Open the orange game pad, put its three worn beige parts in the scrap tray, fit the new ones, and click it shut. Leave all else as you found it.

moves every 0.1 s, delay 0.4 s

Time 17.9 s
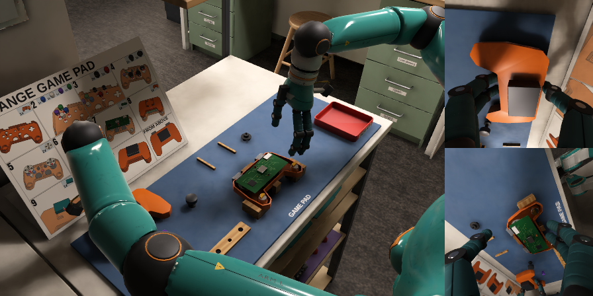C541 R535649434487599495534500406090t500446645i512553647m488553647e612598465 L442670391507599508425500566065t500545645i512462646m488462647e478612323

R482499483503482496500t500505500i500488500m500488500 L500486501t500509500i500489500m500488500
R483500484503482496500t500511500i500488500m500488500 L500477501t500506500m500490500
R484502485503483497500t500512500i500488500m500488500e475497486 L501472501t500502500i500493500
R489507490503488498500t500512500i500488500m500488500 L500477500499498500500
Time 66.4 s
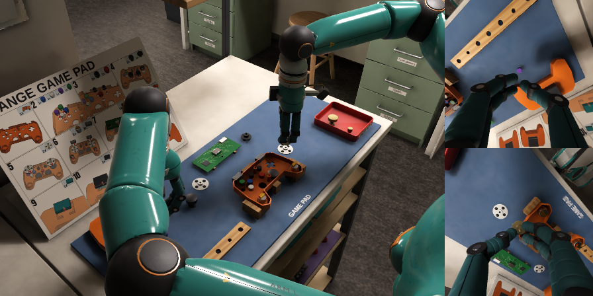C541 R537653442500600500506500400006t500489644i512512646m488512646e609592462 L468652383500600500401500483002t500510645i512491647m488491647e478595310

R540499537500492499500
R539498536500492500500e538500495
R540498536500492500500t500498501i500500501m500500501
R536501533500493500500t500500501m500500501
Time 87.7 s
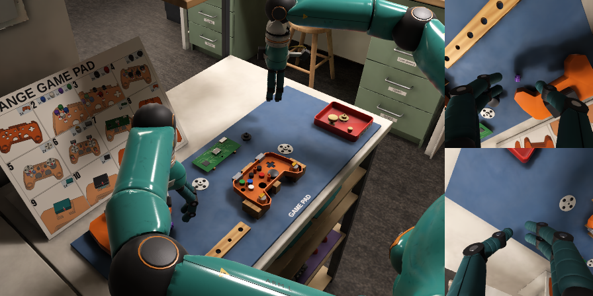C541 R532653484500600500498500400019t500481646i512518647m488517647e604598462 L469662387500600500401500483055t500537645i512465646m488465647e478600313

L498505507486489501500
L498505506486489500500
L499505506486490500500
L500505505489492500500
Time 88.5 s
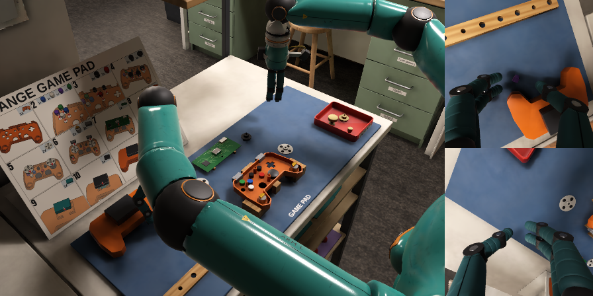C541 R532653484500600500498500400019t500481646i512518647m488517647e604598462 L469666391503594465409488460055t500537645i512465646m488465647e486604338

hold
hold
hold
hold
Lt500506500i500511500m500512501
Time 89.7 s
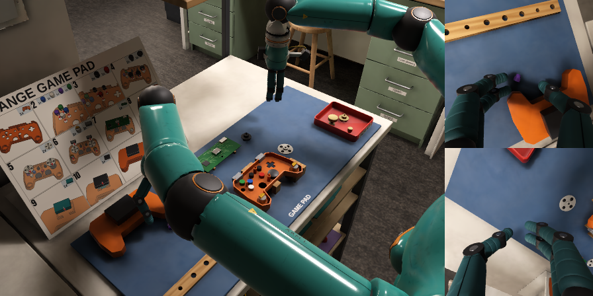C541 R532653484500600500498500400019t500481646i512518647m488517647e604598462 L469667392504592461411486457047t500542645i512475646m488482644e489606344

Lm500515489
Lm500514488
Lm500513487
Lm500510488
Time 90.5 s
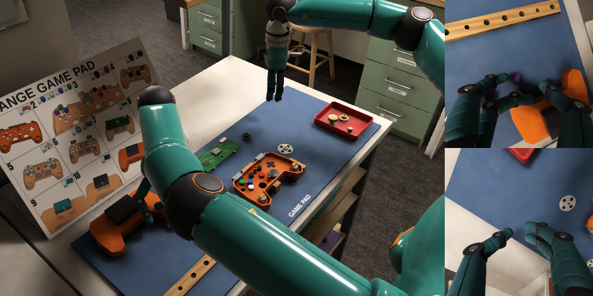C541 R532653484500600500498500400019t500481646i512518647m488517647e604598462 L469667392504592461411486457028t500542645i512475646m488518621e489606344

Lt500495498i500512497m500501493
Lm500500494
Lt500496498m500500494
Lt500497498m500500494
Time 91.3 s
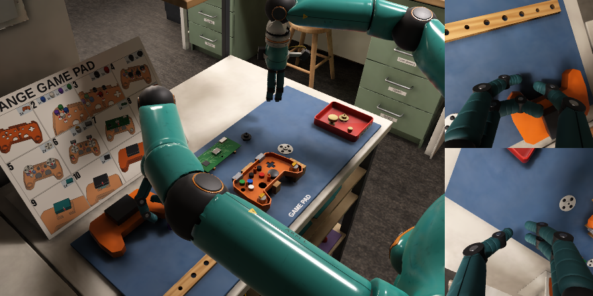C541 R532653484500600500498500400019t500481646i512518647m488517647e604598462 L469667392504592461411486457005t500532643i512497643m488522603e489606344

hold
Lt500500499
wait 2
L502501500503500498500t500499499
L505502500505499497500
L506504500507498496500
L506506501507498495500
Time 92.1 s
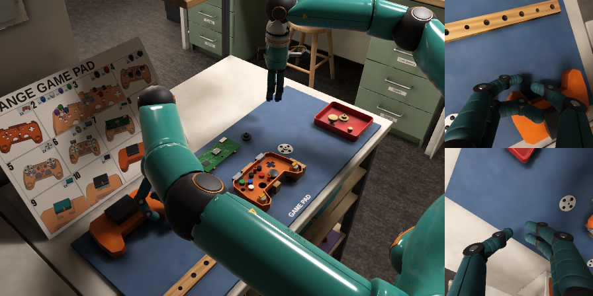C541 R532653484500600500498500400019t500481646i512518647m488517647e604598462 L469667392504592461411486457001t500528640i512498643m488522597e489606344

L504507501505498497500
L501507500502499499500
L500505500
hold
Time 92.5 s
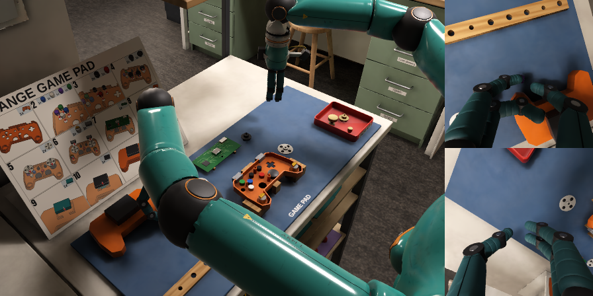C541 R532653484500600500498500400019t500481646i512518647m488517647e604598462 L471668392508594467411492455001t500527639i512498643m488522597e487606340

L500500500
hold
hold
L500504500
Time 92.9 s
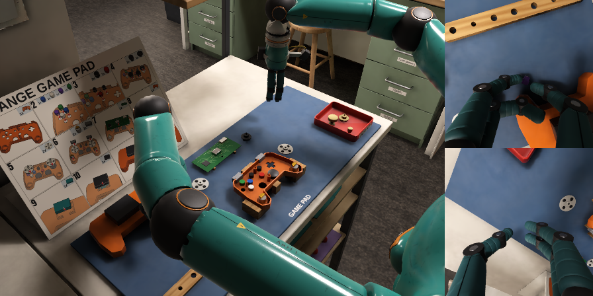C541 R532653484500600500498500400019t500481646i512518647m488517647e604598462 L472670392512595472412497453000t500527639i512498643m488522597e485607337

L500509500
L500509500
L500505500
L500503500
hold
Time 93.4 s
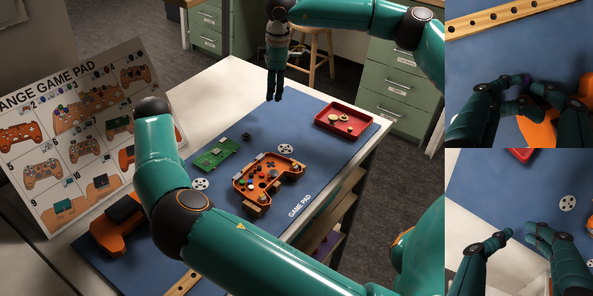C541 R532653484500600500498500400019t500481646i512518647m488517647e604598462 L472672392512595472412497453000t500527639i512498643m488522597e485607337

Lt500500499
hold
Lt500493499
Lt500493499
Li500499501
Lt500495500i500498501
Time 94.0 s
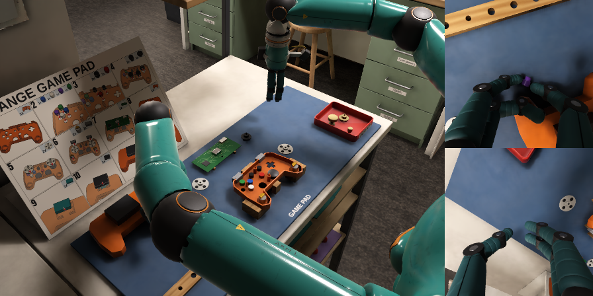C541 R532653484500600500498500400019t500481646i512518647m488517647e604598462 L472673392512595472412497453000t500527638i512498643m488522597e485609337

Lt500493499
Lt500493498i500497502
Lt500494498
Lt500496499
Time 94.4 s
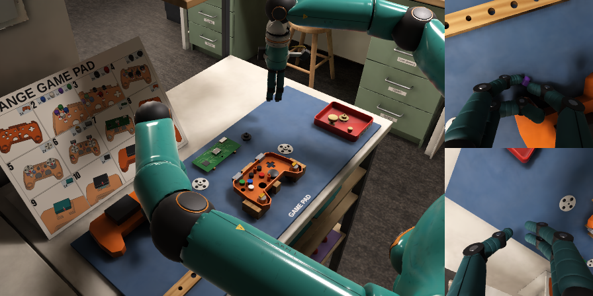C541 R532653484500600500498500400019t500481646i512518647m488517647e604598462 L472674392512595472412497453000t500521638i512498643m488522597e485609337

Lt500498499
Lt500499499
Lt500501499
Lt500502499
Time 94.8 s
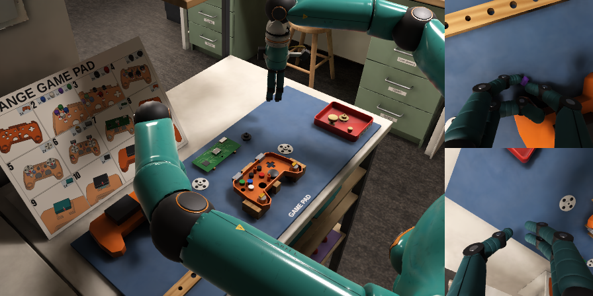C541 R532653484500600500498500400019t500481646i512518647m488517647e604598462 L471673392512595472412497453000t500518638i512497643m488522597e485609337

Lt500502499
hold
Lt500499499
Lt500496499
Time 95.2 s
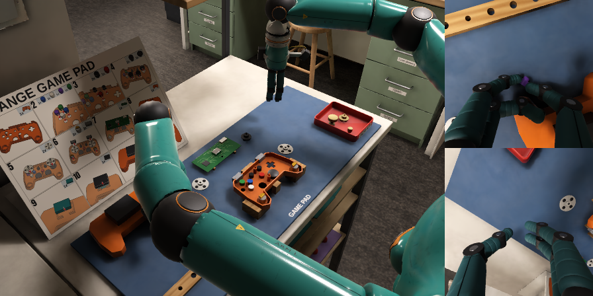C541 R532653484500600500498500400019t500481646i512518647m488517647e604598462 L472673392512595472412497453000t500519637i512497643m488522597e485609337

L500499500t500494499
L500496500t500494499
L501493500502501500500t500494499i500499501
L501493499506502500500
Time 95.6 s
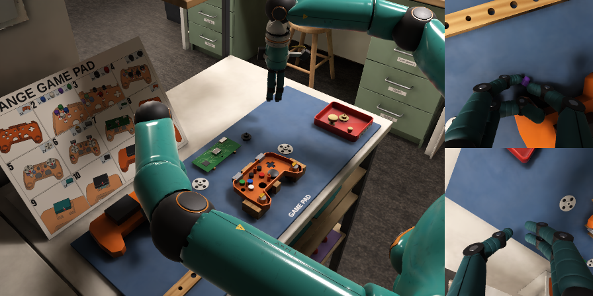C541 R532653484500600500498500400019t500481646i512518647m488517647e604598462 L472673392512595472412497453000t500521637i512498643m488522597e485609337

L501495498510504500500t500499500i500501500
L501497497513505499500t500502500i500501500
L501498497515506499500t500504501i500500501
L502498497517507499500t500504500
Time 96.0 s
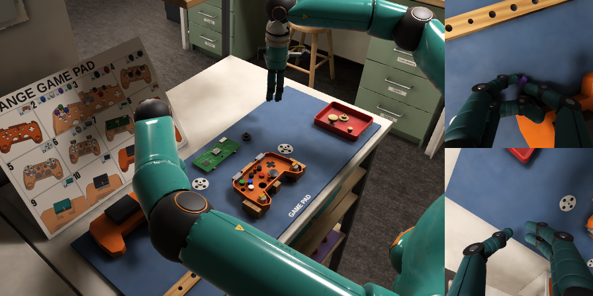C541 R532653484500600500498500400019t500481646i512518647m488517647e604598462 L472672392512596474411498454000t500516636i512493645m488522597e485608337

L502499496517507498500t500503501i500499501
L501499496517506497500t500501501
L501499497516506497500
L502499497516506497500
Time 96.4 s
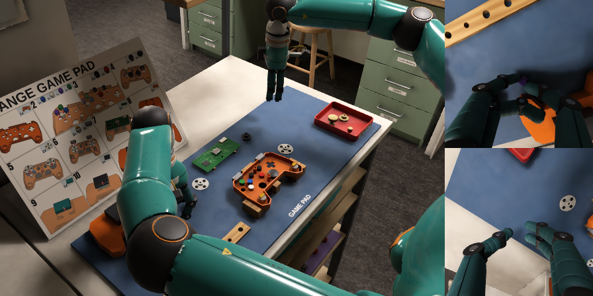C541 R532653484500600500498500400019t500481646i512518647m488517647e604598462 L472670392511599493408507462000t500518637i512493646m488522597e480605325

L503499497516507496500
L502499497516507496500
L501500496516506496500
L501500496516506495500
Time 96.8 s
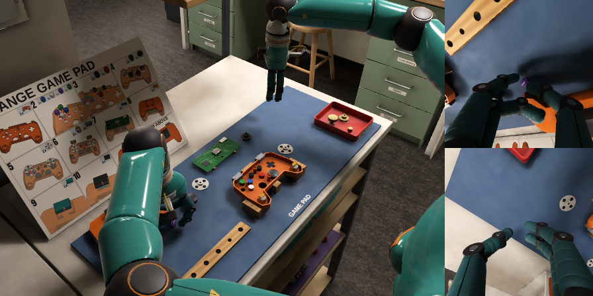C541 R532653484500600500498500400019t500481646i512518647m488517647e604598462 L473670391515598516405519475000t500520638i512493647m488522597e476607309

L501500496516507495500
L501500497516507495500
L501500497516506494500e502510479
L500501496516506493500
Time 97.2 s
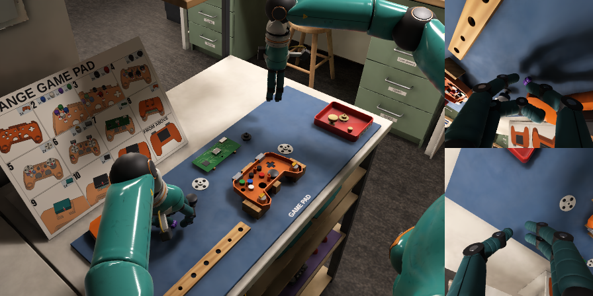C541 R532653484500600500498500400019t500481646i512518647m488517647e604598462 L474669390523590537405529490000t500520638i512493647m488522597e474611296

L500501496515507493500
L500501496515507493500
L501500496515506493500t500499500
L501500497514506493500
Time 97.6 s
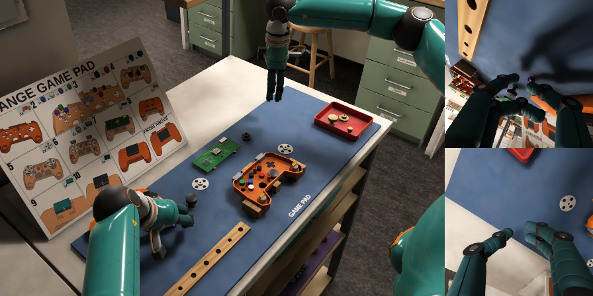C541 R532653484500600500498500400019t500481646i512518647m488517647e604597462 L475669389535576554407537507000t500520638i512493647m488521597e475616286

L500502497511505494500
L501504498506503497500
L501504499503501499500
Lt500501500
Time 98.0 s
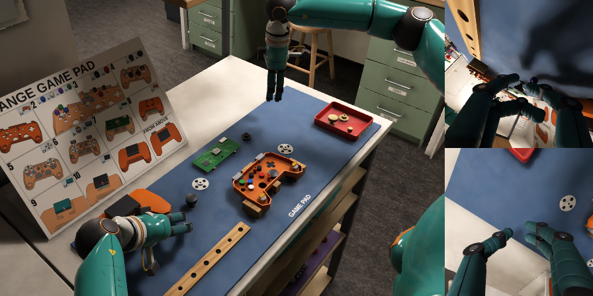C541 R532653484500600500498500400019t500481646i512518647m488517647e604597462 L476669387548559565413543525000t500519638i512493647m488521597e475623281

Lt500502500
Lt500503500
Lt500503500
Lt500503500
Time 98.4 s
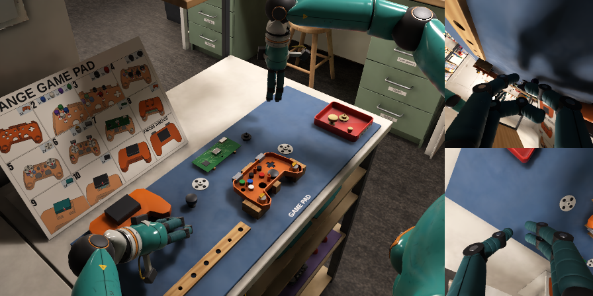C541 R532653484500600500498500400019t500481646i512518647m488517647e604597462 L476669386553551568416544532000t500518637i512493647m488521597e476628279

Lt500503500
L500501501
Lt500502501
Lt500501501
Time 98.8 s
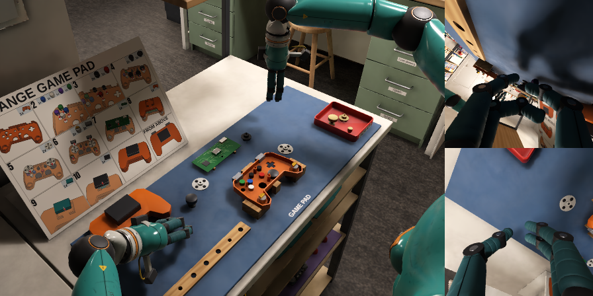C541 R532653484500600500498500400019t500481646i512518647m488517647e604597462 L476669386553551568416544532000t500519636i512493647m488521597e476628279

Lt500500502
L500499500t500499502
L500495501
L500491501t500500502
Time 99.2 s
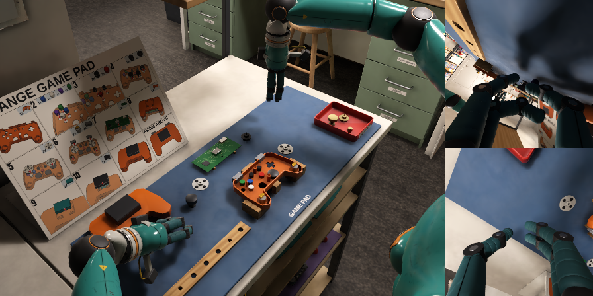C541 R532653484500600500498500400019t500481646i512518647m488517647e604597462 L476670387553551568416544532000t500519636i512493647m488521597e476628280

L500487501499501500500t500501501
L500487501497504503500
L499491503494509507500
L499494505492514511500
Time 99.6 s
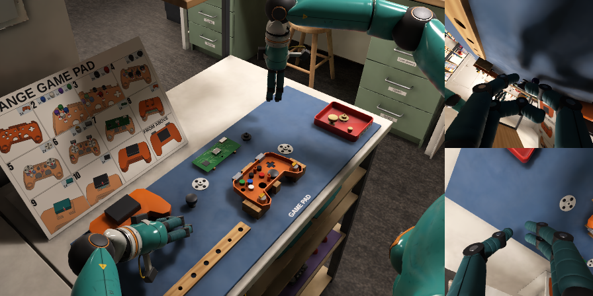C541 R532653484500600500498500400019t500481646i512518647m488517647e604597462 L476668387553551568416544532000t500518637i512493647m488521597e476628280

L499495507490518514500
L500497507488520517500
L501497507488519518500
L501497507488519519500
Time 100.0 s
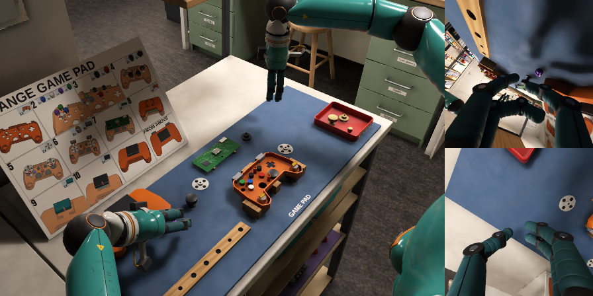C541 R532653484500600500498500400019t500481646i512518647m488517647e604597462 L476664387555558560416540537000t500519638i512493647m488521597e475625283

L501498506489518520500
L501499506490518521500
L501499506491518522500
L502498506493516522500
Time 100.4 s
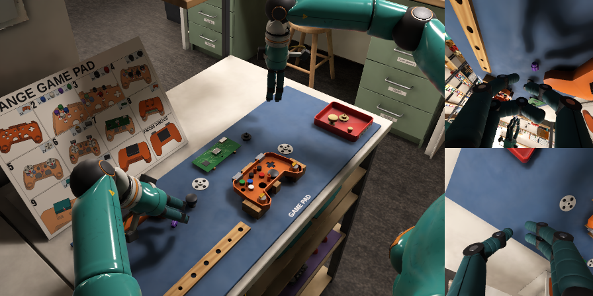C541 R532653484500600500498500400019t500481646i512518647m488517647e604597462 L476663390551580533421527555000t500519638i512493647m488521597e474619299

L503499505494515522500
L502500503495512519500
L502500503497509515500
L501499502498506509500
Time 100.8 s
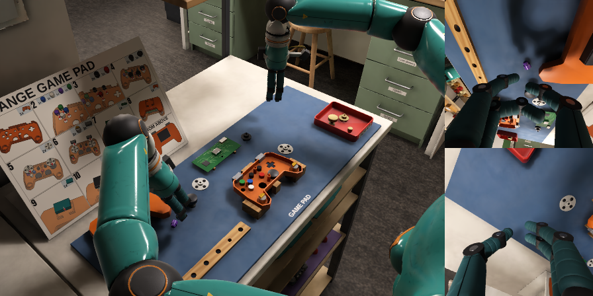C541 R532653484500600500498500400019t500481646i512518647m488517647e604597462 L475663392527596509432513573000t500519638i512493647m488521597e476612312

L501500501499503504500
L501500500500501502500
hold
hold
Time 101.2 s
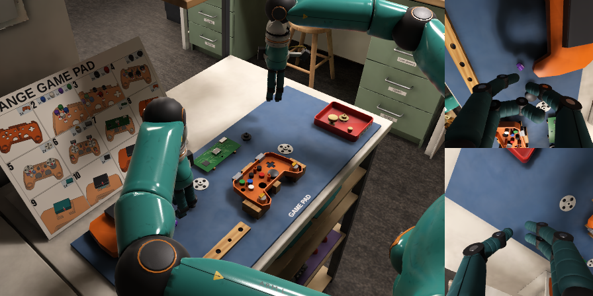C541 R532653484500600500498500400019t500481646i512518647m488517647e604597462 L476663393503600501444501583000t500519638i512493647m488521597e477607318

hold
hold
hold
L500500500500503500500t500533508i500490500m500479538
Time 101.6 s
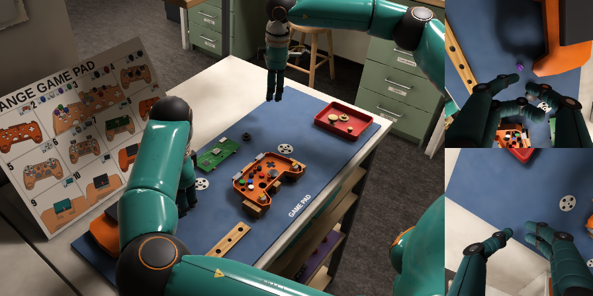C541 R532653484500600500498500400019t500481646i512518647m488517647e604597462 L476663393500600500445500584000t500519638i512493647m488521597e478606318

L499501500500507500500t500530507m500461549
L499501499500512500500t500526505
L498500499500517500500t500512500e500498500
Re500497499 L497500499499521500500t500507500
L496500499499524500500t500505500
L496500499500525499500t500501500
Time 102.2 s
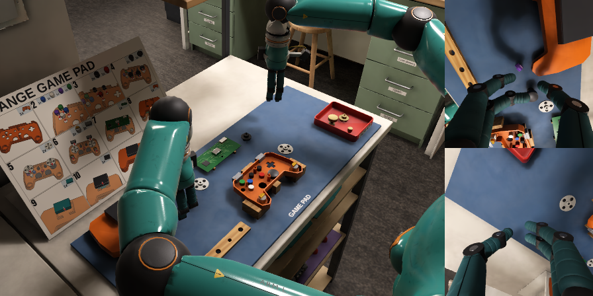C541 R532653484500600500498500400019t500481646i512518647m488517647e604597462 L475663393500600500451500587034t500544646i512485647m488501636e478606318

L496501498500526499500t500495500
L496499498500525500500t500490500
L496499499500525500500t500487500
L496500499500525500500t500488500
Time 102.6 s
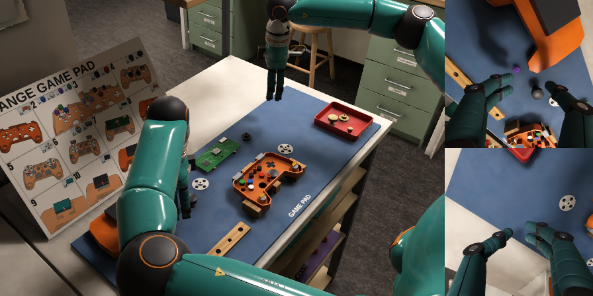C541 R532653484500600500498500400019t500481646i512518647m488517647e604596462 L474663392500600499482501598053t500554646i512483647m488483646e478605318

L496502499499525500500t500489500
L496503499499525500500t500488500
L497503499500523500500t500488500
L498504499500518500500t500487499
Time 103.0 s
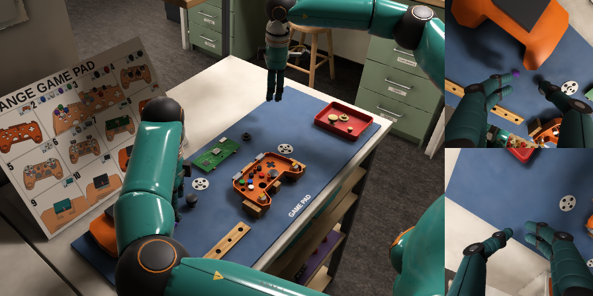C541 R532653484500600500498500400019t500481646i512518647m488517647e604597462 L472663392501600499521501598043t500543646i512483647m488483646e477607318

L498506499500514500500t500487499
L499507500t500494498i500505498m500505499
L500507500500502500500t500498500i500499500m500499500
Lt500497499i500503499m500503499
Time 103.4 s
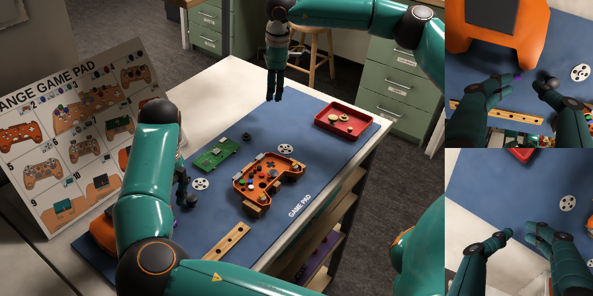C541 R532653484500600500498500400019t500481646i512518647m488517647e604597462 L471664391500600498553501585030t500530646i512483647m488483646e477608318

L500502500t500489497i500507498m500507498
Lt500500501i500499500m500499500
Lt500495499i500503499m500503499
Lt500504502i500495501m500495501
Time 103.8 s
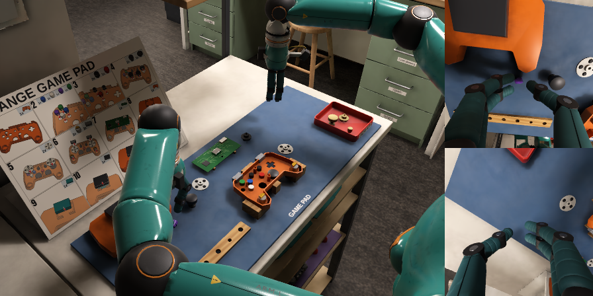C541 R532653484500600500498500400019t500481646i512518647m488517647e604597462 L470667391500600498561501579020t500521645i512484646m488484646e477610318

Li500496501m500496501
hold
hold
L500504500
L500508500
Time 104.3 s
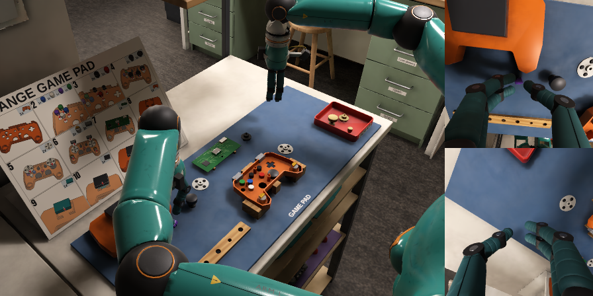C541 R532653484500600500498500400019t500481646i512518647m488517647e604597462 L470667391500600498561501579012t500516644i512487645m488487645e477610318

L500509499
L500508499
L500507499
L500504500
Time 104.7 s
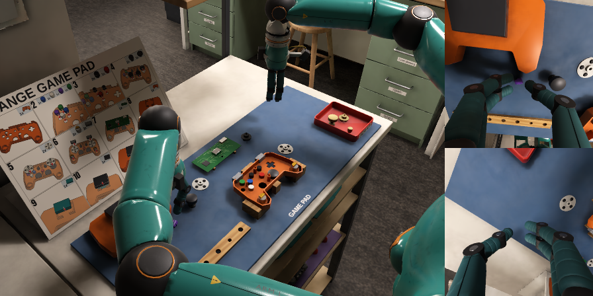C541 R532653484500600500498500400019t500481646i512518647m488517647e604597462 L470667391500600498561501579019t500519645i512483646m488483646e477610318

L499502500
hold
L500500500
hold
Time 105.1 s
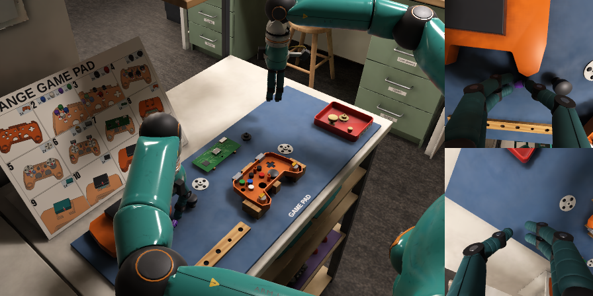C541 R532653484500600500498500400019t500481646i512518647m488517647e604597462 L470671391500600498561501579019t500519645i512483646m488483646e477612317

Lt500496500i500503500m500503500
Li500504500m500504500
Lt500495500
Lt500499500i500501500m500501500
Lt500497499i500502499m500502499
hold
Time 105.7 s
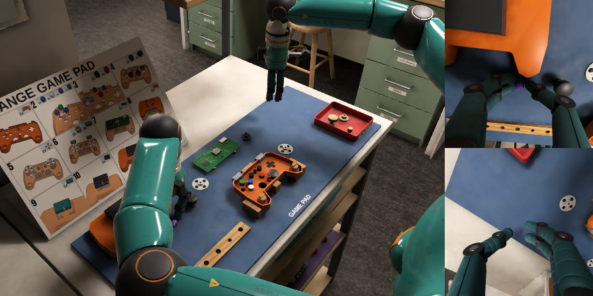C541 R532653484500600500498500400019t500481646i512518647m488517647e604597462 L470671391500600498561501579018t500518645i512483646m488483646e477612317

Li500502500
Lm500502500
hold
hold
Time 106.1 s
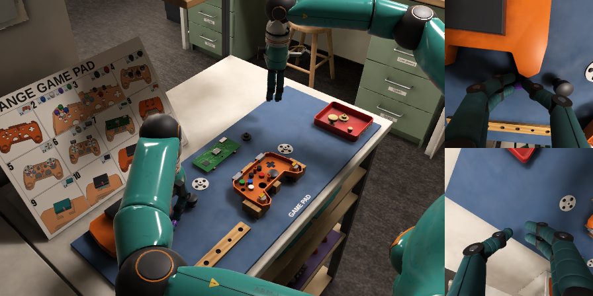C541 R532653484500600500498500400019t500481646i512518647m488517647e604597462 L470671391500600498561501579011t500515645i512486646m488486646e477612317

hold
L502499497m500503499
L505497494
L508497488
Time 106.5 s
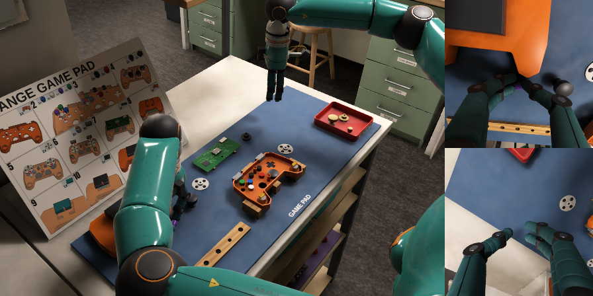C541 R532653484500600500498500400019t500481646i512518647m488517647e604597462 L470671391500600498561501579009t500513645i512488646m488486646e477612317

L510499484t500498500
L508502487
L505503493
L502503497500500500500i500501500m500503499
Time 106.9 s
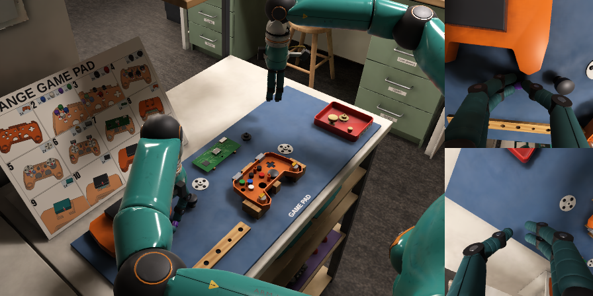C541 R532653484500600500498500400019t500481646i512518647m488517647e604597462 L471671390500600498561501579009t500513645i512488646m488486646e476612316

Lt500498499
hold
hold
hold
